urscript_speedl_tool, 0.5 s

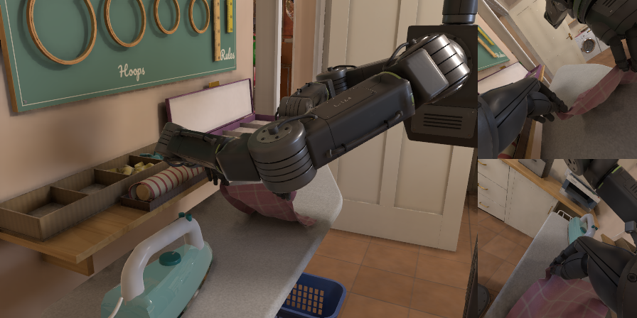R 110 364 878, 12 99 -7, -58 1 -81, 0, tips 12 38 104, 17 45 106, 2 40 106, -11 38 103, -23 39 92. L -39 363 955, 28 94 21, -37 31 -88, 0, tips 11 -46 102, 21 -37 104, 4 -47 109, -11 -38 102, -23 -40 92. Base. Camera 1366, 0 30 95, 100 0 0

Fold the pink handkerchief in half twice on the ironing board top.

speedl(in_tool([0.002, 0.032, 0.014, 0.00, 0.00, 0.00]), a=5) # right
rq_move(255) # right
set_thumb([0.000, 0.000, 0.000]) # right
set_index([0.000, 0.000, 0.000]) # right
set_middle([0.000, 0.000, 0.000]) # right
set_ring([0.000, 0.000, 0.000]) # right
set_little([0.000, 0.000, 0.000]) # right
speedl(in_tool([-0.006, 0.038, 0.001, 0.00, 0.01, 0.01]), a=5) # left
rq_move(255) # left
set_thumb([0.000, 0.000, 0.000]) # left
set_index([0.000, 0.000, 0.000]) # left
set_middle([0.000, 0.000, 0.000]) # left
set_ring([0.000, 0.000, 0.000]) # left
set_little([0.000, 0.000, 0.000]) # left
set_base([0.000, 0.000, 0.000])
